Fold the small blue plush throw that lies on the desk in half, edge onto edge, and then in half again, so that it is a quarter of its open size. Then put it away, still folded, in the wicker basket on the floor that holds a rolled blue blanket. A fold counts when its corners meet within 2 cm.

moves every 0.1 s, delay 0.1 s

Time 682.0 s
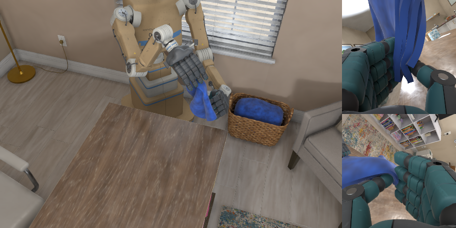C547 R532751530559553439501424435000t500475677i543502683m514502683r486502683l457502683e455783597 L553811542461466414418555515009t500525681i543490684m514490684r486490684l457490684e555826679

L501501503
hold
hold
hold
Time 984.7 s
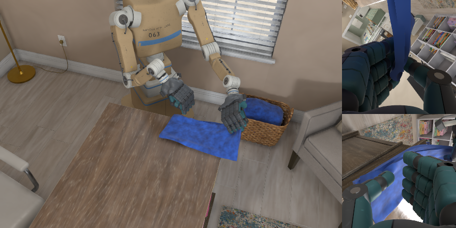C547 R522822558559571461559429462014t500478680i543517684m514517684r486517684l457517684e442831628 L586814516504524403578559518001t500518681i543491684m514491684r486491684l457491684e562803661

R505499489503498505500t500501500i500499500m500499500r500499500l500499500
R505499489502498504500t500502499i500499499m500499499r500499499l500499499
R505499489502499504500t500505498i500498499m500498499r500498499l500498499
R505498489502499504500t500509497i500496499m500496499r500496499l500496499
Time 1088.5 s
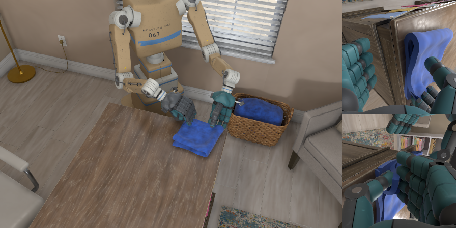C547 R528831547579553468549415481000t500480680i543506684m514506684r486506684l457506684e431832627 L564839544469571436469429437104t500566681i543436684m514436684r486436684l457436684e564809665

R503498501500500501500 L505500499
R503498501 L504501500500499500500
R503499501 L504502500
R503500501500500501500 L503502500500499500500
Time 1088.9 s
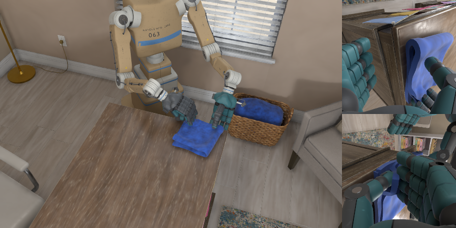C547 R529831547578553469550415480000t500480680i543506684m514506684r486506684l457506684e432832627 L566840543470571436469429436104t500566681i543436684m514436684r486436684l457436684e564807665

R502499500 L503503500
R502499500 L502503501
R501501501501501501500 L502504501
R501501501 L501503501
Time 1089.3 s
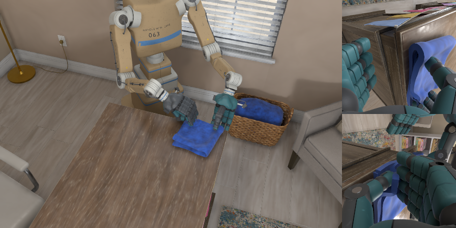C547 R530832546578555469551416480000t500480680i543506684m514506684r486506684l457506684e434831626 L567843542470571436470430436104t500566681i543436684m514436684r486436684l457436684e565807664

R501501501500500501500 L501503502
hold
L500500502t500501499
L502498501t500501499
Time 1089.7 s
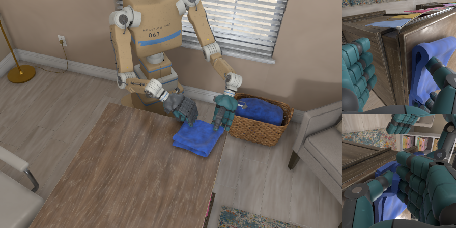C547 R530832546577555468551417480000t500480680i543506684m514506684r486506684l457506684e434831626 L567844542470571436470429436105t500567681i543436684m514436684r486436684l457436684e565807664

L504498500t500501499
L505498499
L505498499
L505498500
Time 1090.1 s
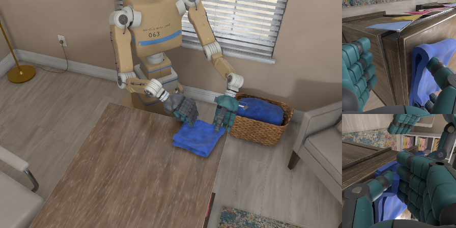C547 R530832546577555468551417480000t500480680i543506684m514506684r486506684l457506684e434831626 L569844541470571436469430436106t500568680i543436684m514436684r486436684l457436684e566804663

L505498501
L505497500
L504497500
hold
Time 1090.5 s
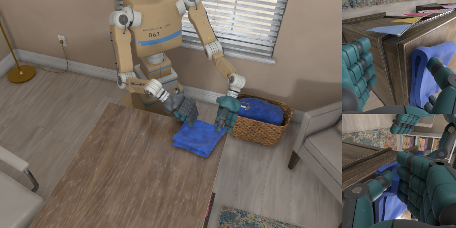C547 R530832546577555469551417480000t500480680i543506684m514506684r486506684l457506684e434831626 L572844540470571436469430436106t500568680i543436684m514436684r486436684l457436684e567802662

L500498502t500499501
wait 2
L498490503
L495483505
L489485507500501500500
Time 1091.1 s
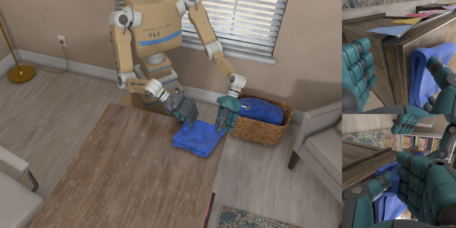C547 R530832546577555469551417480000t500480680i543506684m514506684r486506684l457506684e434831626 L572841540470571436470430436105t500568681i543436684m514436684r486436684l457436684e567802663

L483491509500502500500
L480494509500502500500
L480497509500502500500
L481500509500503501500
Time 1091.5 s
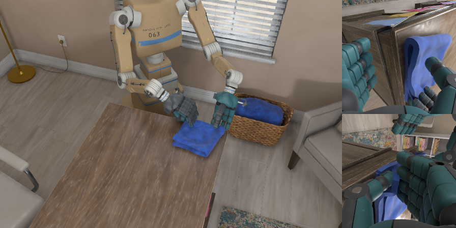C547 R530832546577555469551417480000t500480680i543506684m514506684r486506684l457506684e434831626 L565838543470571437468430436105t500567681i543436684m514436684r486436684l457436684e564808665

L484502509
L488501507
L490501505500501500500
L492500504500502500500
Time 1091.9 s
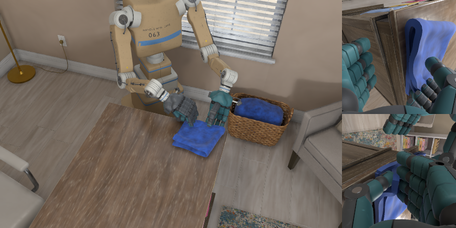C547 R530832546577555469551417480000t500480680i543506684m514506684r486506684l457506684e434831626 L558840546468571437467430437105t500567681i543436684m514436684r486436684l457436684e561812667

L492500505
L492501505
L492502505500501500500
L492501505
